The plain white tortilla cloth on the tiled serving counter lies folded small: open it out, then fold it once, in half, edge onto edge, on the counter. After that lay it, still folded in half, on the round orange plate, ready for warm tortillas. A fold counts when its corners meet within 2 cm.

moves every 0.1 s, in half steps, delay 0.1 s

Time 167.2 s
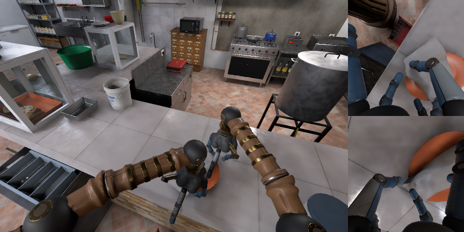C540 R561672371500600500415500553033t500474679i646500657m500526679r354500658e577614268 L517673325500600500415500553033t500526679i646500657m500474679r356500659e424606276

R494434500 L460434500499502499500e476482519
R487432502500502500500e496466518 L445432505
R480446497500506500500e497472511 L425440508499506501500
R474464489500508500500e499480507 L411450508499510501500
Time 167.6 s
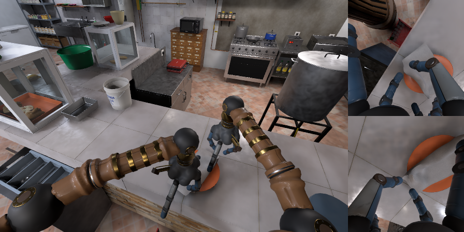C540 R558659371500600500417500555033t500474679i646500657m500526679r354500658e577606270 L506658327500600501417500555033t500526679i646500657m500474679r356500659e410602284

R470480485500510500500e499496504 L404462509499512501500
R469484483500512500500e499500504 L401466509499514501500
R467488482499512501500 L401468509497514500500
R466488481499512501500 L401472509497514500500e415478521
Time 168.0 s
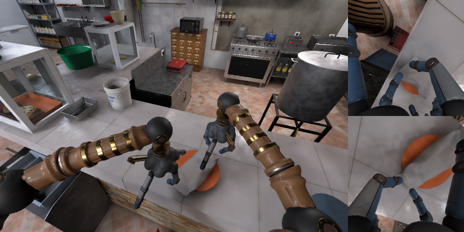C540 R553656368501600500421501561033t500474679i646500657m500526679r354500658e577605269 L487652329500600501422500562033t500526679i646500657m500474679r356500659e393601290

R467486482500514500500 L400468511499514501500e412462515
R467490479500514500500 L398468509497514503500e414452508
R460492472499516501500 L397472511497514503500e419464505
R452494464500520503500 L398474515499514501500e422484502
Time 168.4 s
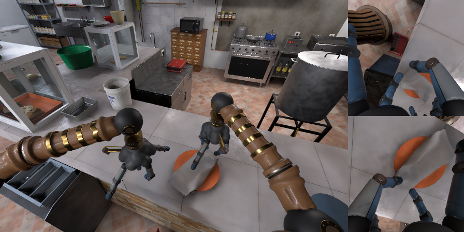C540 R545654365501600500428501570033t500474679i646500657m500526679r354500658e578604268 L465645332500600501429499570033t500526679i646500657m500474679r356500659e371594294

R440500450501526501500 L400476517497514500500e422474496
R430504437500530500500 L398476518497516500500e424464492
R424504431499532501500 L400476519499516501500e429472489
R423504430499532501500 L400480519499514501500e431488488
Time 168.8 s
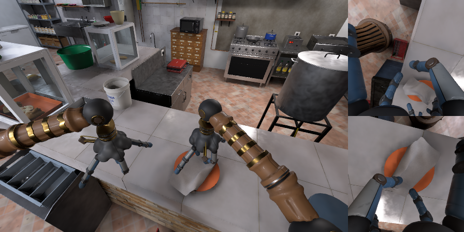C540 R531654353501600500445500583033t500474679i646500657m500526679r354500658e579606264 L442640337500600500438500578033t500526679i646500657m500474679r356500659e350587293

R424506431499532501500 L400482519499514501500e432498487
R423506433499532501500 L398480521499516501500e432482481
R424506431497532503500 L400478519500516500500e438464478
R424506431497532503500 L401478518500514500500e439472477
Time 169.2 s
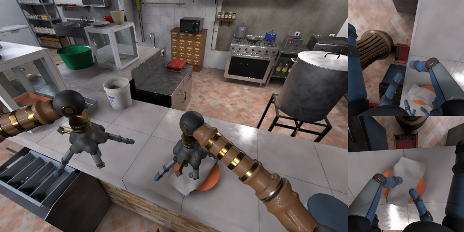C540 R514656338501600501468500595033t500474679i646500657m500526679r354500658e580607261 L420636342500600500448500585033t500526679i646500657m500474679r356500659e333584290

R429506433499532501500 L405480516500514500500e449488481
R433504437499530501500 L411480516500514500500e453498482
R446504450497522503500 L428484513500510503500e466504486
R461502465497516503500 L451490508500506503500e479502490
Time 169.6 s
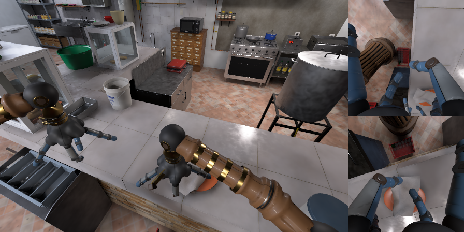C540 R499657324501600500491500600033t500474679i646500657m500526678r354500658e580607262 L399631346501600500458500591033t500526679i646500657m500474679r356500659e318580284

R480502480 L477496503e494502497
L493496499e503498500
R500498497 L500498497500500500500
hold
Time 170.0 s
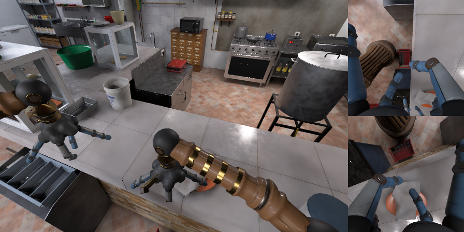C540 R495658321500600499497501600033t500474679i646500657m500526679r354500658e579607263 L395631347500600500460500591033t500526679i646500657m500474679r356500659e315580282

Rm500501501
Rt500484505i499500501m500517505r501500501
Rt500446506i497500502m500553506r503500502
Rt500413493i494500503m500588494r506500503 L499498496
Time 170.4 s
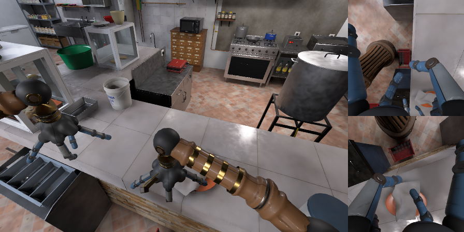C540 R495658321500600499496501600049t500466682i646500658m500534681r354500658e579607263 L395631347500600500459500591033t500526679i646500657m500474679r356500659e315580282

Rt500417482i493500503m500586485r507500503
Rt500440475m500567476
Rt500470482
hold
